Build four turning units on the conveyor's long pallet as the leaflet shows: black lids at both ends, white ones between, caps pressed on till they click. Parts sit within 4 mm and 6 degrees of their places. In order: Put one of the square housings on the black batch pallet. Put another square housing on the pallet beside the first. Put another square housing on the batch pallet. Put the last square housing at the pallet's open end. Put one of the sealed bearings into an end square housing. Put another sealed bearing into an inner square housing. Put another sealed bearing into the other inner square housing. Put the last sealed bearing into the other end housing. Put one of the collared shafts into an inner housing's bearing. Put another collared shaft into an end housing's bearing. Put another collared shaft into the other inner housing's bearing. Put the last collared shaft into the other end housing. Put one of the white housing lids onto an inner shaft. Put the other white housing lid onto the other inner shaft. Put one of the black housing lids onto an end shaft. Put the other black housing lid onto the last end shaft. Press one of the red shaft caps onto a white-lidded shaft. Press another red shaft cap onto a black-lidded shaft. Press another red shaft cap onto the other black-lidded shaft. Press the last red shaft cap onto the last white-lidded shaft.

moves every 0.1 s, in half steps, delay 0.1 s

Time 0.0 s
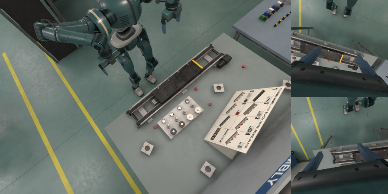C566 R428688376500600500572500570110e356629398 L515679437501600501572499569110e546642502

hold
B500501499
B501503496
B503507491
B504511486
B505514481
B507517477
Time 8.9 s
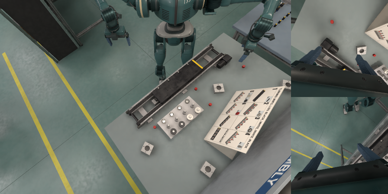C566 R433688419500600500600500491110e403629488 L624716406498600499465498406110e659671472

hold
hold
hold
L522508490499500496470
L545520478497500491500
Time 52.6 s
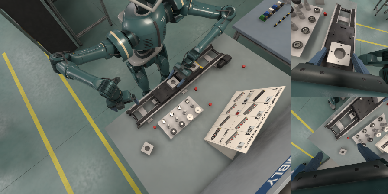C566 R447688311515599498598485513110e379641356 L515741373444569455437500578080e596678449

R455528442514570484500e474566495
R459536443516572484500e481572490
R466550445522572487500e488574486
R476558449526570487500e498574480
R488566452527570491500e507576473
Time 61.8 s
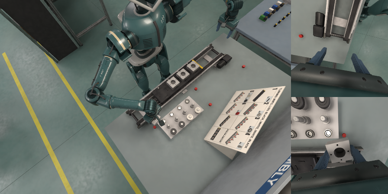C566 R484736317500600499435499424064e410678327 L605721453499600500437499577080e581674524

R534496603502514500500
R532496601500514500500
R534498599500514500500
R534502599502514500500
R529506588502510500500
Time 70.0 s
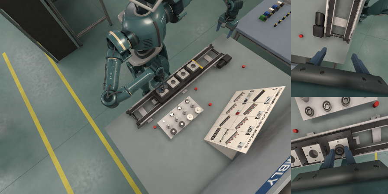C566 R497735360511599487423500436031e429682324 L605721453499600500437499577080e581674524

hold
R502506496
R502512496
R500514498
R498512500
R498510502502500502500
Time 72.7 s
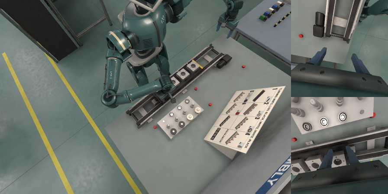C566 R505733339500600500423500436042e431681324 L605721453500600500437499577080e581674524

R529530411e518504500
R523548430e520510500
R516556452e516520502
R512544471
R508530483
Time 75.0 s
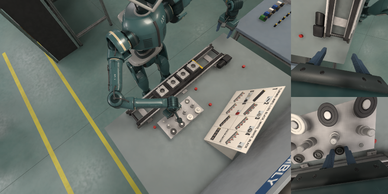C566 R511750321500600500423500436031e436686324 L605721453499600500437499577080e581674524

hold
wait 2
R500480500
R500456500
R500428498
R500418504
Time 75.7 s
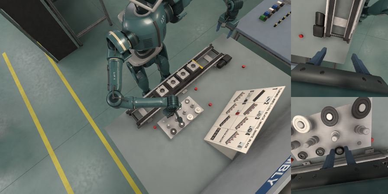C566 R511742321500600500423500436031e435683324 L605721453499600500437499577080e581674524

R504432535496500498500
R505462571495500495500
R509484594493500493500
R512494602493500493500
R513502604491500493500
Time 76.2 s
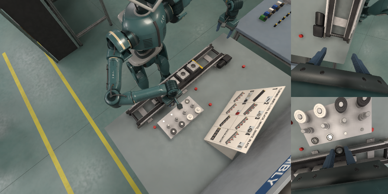C566 R512732339505600494423500436031e437680323 L605721453499600500437499577080e581674524

R511506604491500493500
R511504606493500493500
R511504604495500495500e565500510
R511508592497500496500e561506512
R509512574496500498500e553514513
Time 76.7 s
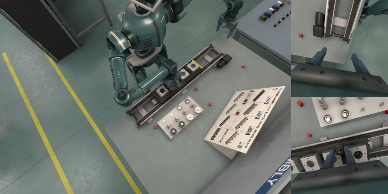C566 R516733366511599487423500436031e451682325 L605721453499600500437499577080e581674524

R504512551e539512511
R502510532
R502506516
hold
hold
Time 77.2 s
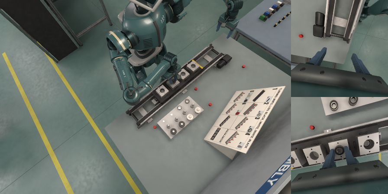C566 R517735374511598486423499436031e457684328 L605721453499600500437499577080e581674524

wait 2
R500502502
R500506504
R500508504
R500508502
R498506504504500500500
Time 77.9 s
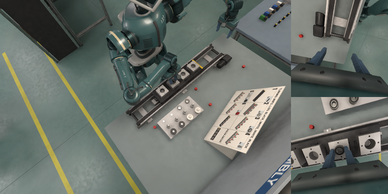C566 R516737375511598486423499436031e458685328 L605721453499600500437499577080e581674524

R495506505507500505500
R496504501513500510500
R500502500515500512500
R500502498515500512500
R500500500511500509500
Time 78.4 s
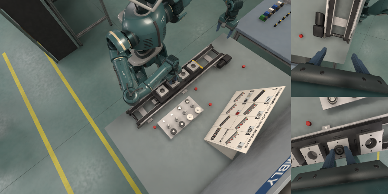C566 R516738375503600497423500436031e457686328 L605721453499600500437499577080e581674524

R500500500507500505500
hold
hold
hold
R500500500498500500515
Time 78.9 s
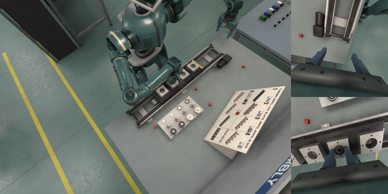C566 R516738375501600500423501436031e456686328 L605721453499600500437499577080e581674524

R500500500500500500511
hold
R500500500500500500500
hold
hold
R502490486
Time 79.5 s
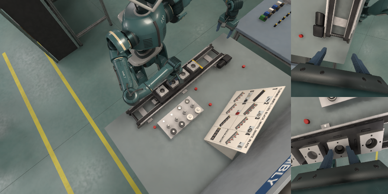C566 R516738375501600500423500436042e456686328 L605721453499600500437499577080e581674524

R506480467
R512484437
R519492412
R520498400
R521500398
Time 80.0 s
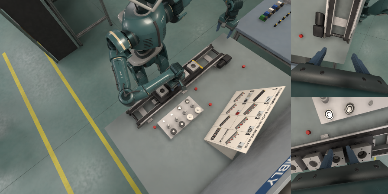C566 R519735357500600500423501436042e450683326 L605721453499600500437499577080e581674524

R521506398
R522518402
R518538422
R513552445
R508546467
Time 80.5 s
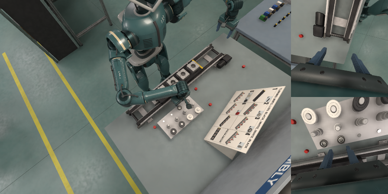C566 R524742335500600501423501436042e449685326 L605721453499600500437499577080e581674524

R504532480498500500500
hold
R500506498
R500500500
hold
hold
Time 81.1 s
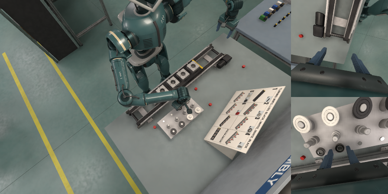C566 R525746332500600500423500436042e449687326 L605721453499600500437499577080e581674524

R498510500
R498518500
R496520500
R498514498
R498510498
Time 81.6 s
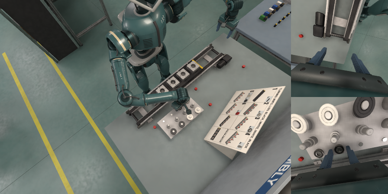C566 R524749332501600500423500436042e449688326 L605721453499600500437499577080e581674524

R500504500
hold
hold
R500500500500500500477
hold
hold
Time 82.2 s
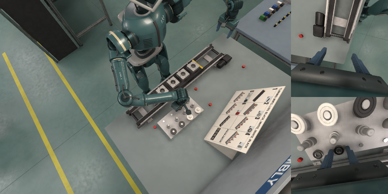C566 R524750332501600500423500436032e449689326 L605721453499600500437499577080e581674524

hold
hold
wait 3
R500478500
R500450498
R502418500
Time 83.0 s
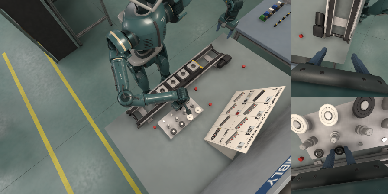C566 R524745332500600500423500436031e449686326 L605721453499600500437499577080e581674524

R504404513
R510430548496500498500e514464498
R518468585495500495500
R519494605493500495500
R519498611493500493500
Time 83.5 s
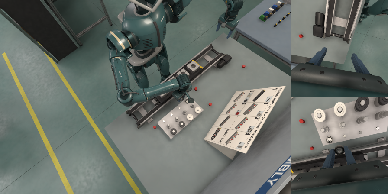C566 R527731347504600495423500436031e454680326 L605721453499600500437499577080e581674524

R517500611493500493500
R517502611493500493500
R515504609493500493500
R511506606493500495500
R510514596495498495500
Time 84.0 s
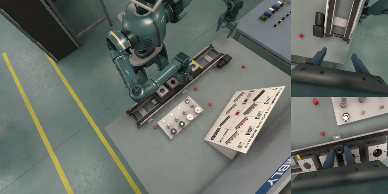C566 R531732376510599488423500437031e470681332 L605721453499600500437499577080e581674524

R510520582
R507518557498500498500
R506514535
R504508519
hold
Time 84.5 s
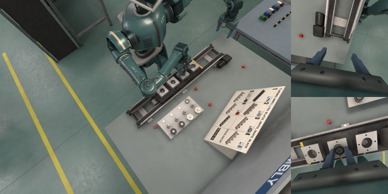C566 R533736390511598486423500436031e480684339 L605721453499600500437499577080e581674524

hold
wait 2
R504502497
R507504493
R507506495
R502506498
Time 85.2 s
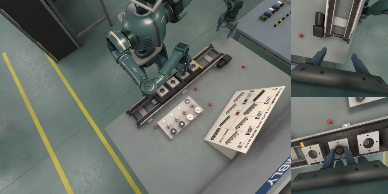C566 R534736390511598486423500436031e479684339 L605721453499600500437499577080e581674524

R500506502504500502500
R498504504507500505500
R500504502513500510500
R502504500516500514500
R504504499515500512500
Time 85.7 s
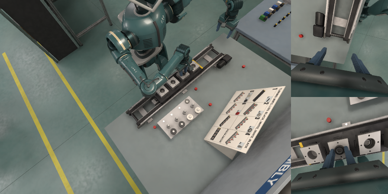C566 R534737390506600493423500436031e479686339 L605721453500600500437499577080e581674524

R502506498511500509500
R502506498507500505500
R502504498
hold
hold
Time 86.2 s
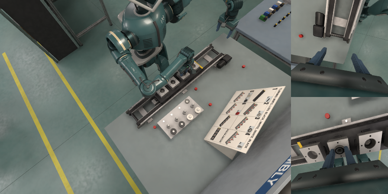C566 R535737390500600500423500436031e478687339 L605721453500600500437499577080e581674524

R502504498498500500515
R502504498500500500511
R500502500500500500500
hold
hold
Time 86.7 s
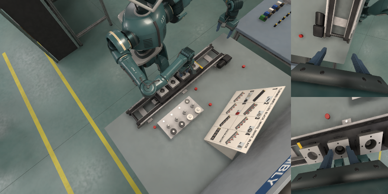C566 R535738390500600500423500436042e479687339 L605721453499600500437499577080e581674524

hold
R502488484
R505480462
R507484430
R508494406
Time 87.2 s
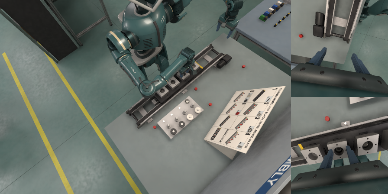C566 R535735384500600500423500436042e475685336 L605721453499600500437499577080e581674524

R507498394
R509502390
R508508390
R506516400
R504536416
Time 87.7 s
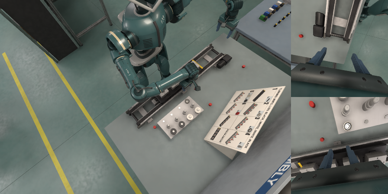C566 R537736356500600500423500436042e465684330 L605721453499600500437499577080e581674524

R503550440
R503546460
R501532476
R501516490
R500506496
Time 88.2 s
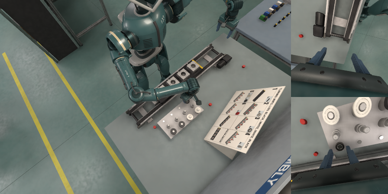C566 R538746343500600500423500436042e463687330 L605721453499600500437499577080e581674524

hold
hold
hold
R500510500
R500520500
R500522500
